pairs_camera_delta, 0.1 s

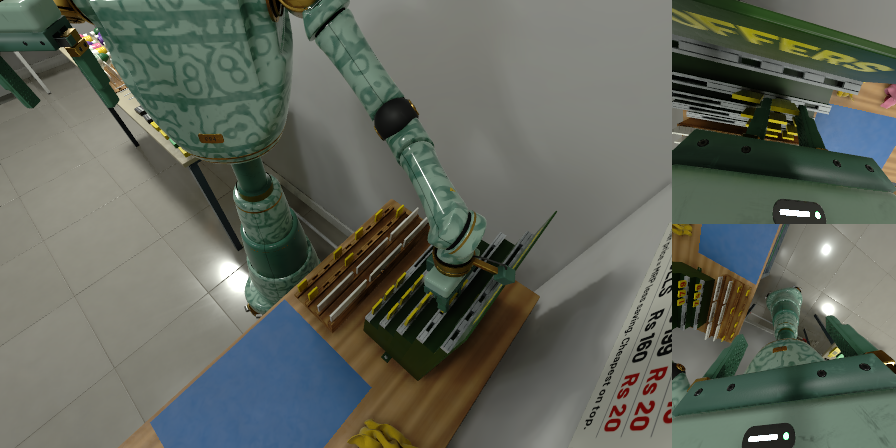R -381 -180 439, 3 57 82, -100 -1 4, 110. L 234 153 638, 21 69 69, -70 60 -39, 35. Base. Camera 959, -3 -57 -82

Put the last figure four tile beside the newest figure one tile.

R: position x=+0 y=+0 z=+0 | L: position x=+0 y=+4 z=+4 grip=-9 | base forward=+0 left=+0 turn_left=+0.0
